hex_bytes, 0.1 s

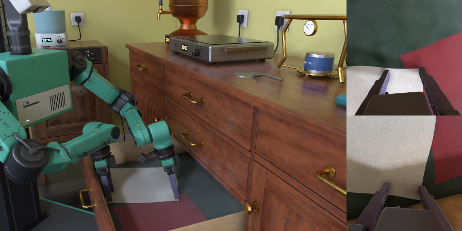R -223 621 990, 16 99 -6, 9 -7 -99, 57. L 6 620 1005, 23 97 -4, 15 -7 -99, 58. Camera 1077, 0 32 95, 100 0 0

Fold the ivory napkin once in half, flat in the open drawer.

80A7A07FB80080080047180A7A07FB80080080046C
